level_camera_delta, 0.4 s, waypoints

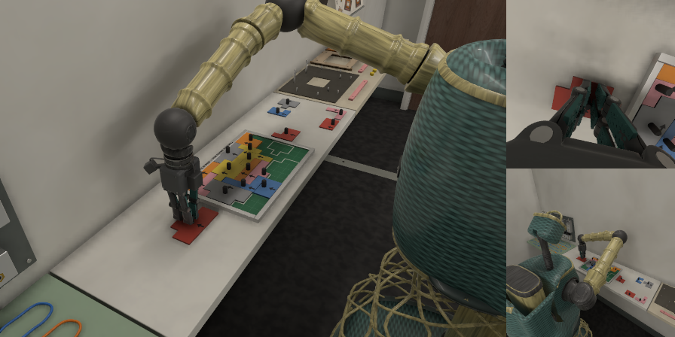R -159 627 717, 0 100 0, 48 0 88, 12. Camera 657, 0 57 82, 100 -1 0

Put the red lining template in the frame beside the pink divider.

R508461509500500500495
